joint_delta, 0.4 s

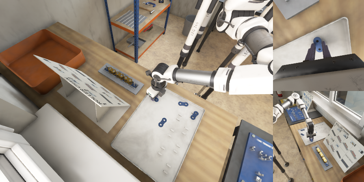R joints -35 102 117 126 96 61 10, 585 -139 821, 0 -1 -100, -99 17 0, 22. Torso joints 679. Base. Camera 928 -23 1473, -42 -30 -86, -58 81 0

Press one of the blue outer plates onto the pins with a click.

R551535420479401550482478 B500500500
